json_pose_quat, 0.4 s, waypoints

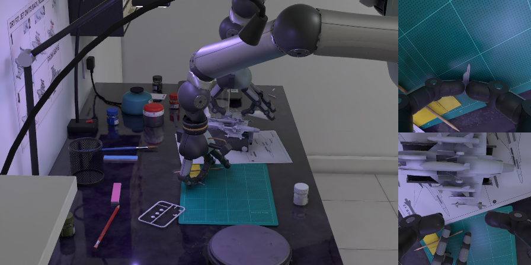R 517 -95 864, -3 -6 -100, -99 16 2, 40, tips 0 -29 129, 23 102 129, 0 28 130, -23 102 129. L 611 79 753, -5 -6 -100, 59 81 -8, 0, tips 0 10 128, 23 -99 132, 0 -8 130, -23 -97 134. Base. Camera 609 1399 1476, 0 -91 -41, -100 -1 1
{"right": {"position": [0.517, -0.095, 0.864], "rotation": [0.033, 0.650, -0.759, 0.014], "gripper": 0.040, "thumb": [0.000, -0.029, 0.129], "index": [0.023, 0.102, 0.129], "middle": [0.000, 0.028, 0.130], "ring": [-0.023, 0.102, 0.129]}, "left": {"position": [0.611, 0.079, 0.753], "rotation": [0.012, -0.309, -0.950, 0.036], "gripper": 0.000, "thumb": [0.000, 0.010, 0.128], "index": [0.023, -0.099, 0.132], "middle": [0.000, -0.008, 0.130], "ring": [-0.023, -0.097, 0.134]}, "base": [0.000, 0.000, 0.000]}

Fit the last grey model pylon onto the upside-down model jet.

{"right": {"position": [0.515, -0.093, 0.870], "gripper": 0.045, "thumb": [0.000, -0.032, 0.129], "middle": [0.000, 0.031, 0.130], "ring": [-0.023, 0.103, 0.130]}, "left": {"position": [0.611, 0.079, 0.760], "thumb": [0.000, 0.009, 0.129], "index": [0.023, -0.093, 0.137], "middle": [0.000, -0.005, 0.128], "ring": [-0.023, -0.098, 0.134]}}
